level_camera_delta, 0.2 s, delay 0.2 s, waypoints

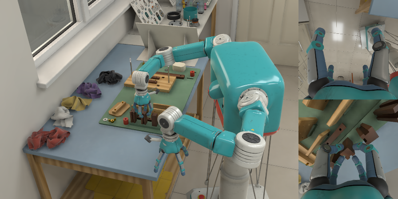R -96 1133 1521, 0 100 0, -32 0 -95, 34, tips 0 -24 123, 24 0 123, 0 24 123, -24 0 123. L 29 1005 1024, 0 100 0, -54 0 84, 126, tips 0 73 123, 73 0 123, 0 -73 123, -73 0 123. Base. Camera 1224, -3 57 82, 100 6 0

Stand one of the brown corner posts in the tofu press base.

R500500500500500500486t500507500i492500499m500494499r506500499 L500500500500500500500 B500500500
